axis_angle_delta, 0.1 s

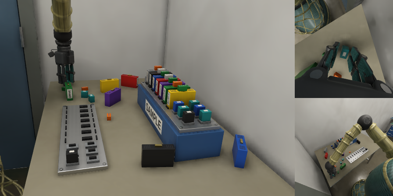R 456 330 37, 0 0 -100, 68 74 0, 36. Base. Camera 542 -950 435, 24 90 -37, 97 -24 5

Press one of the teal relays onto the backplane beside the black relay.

position: 0.0 0.1 0.1; rotation: 0.13 -0.89 -0.44 0.1
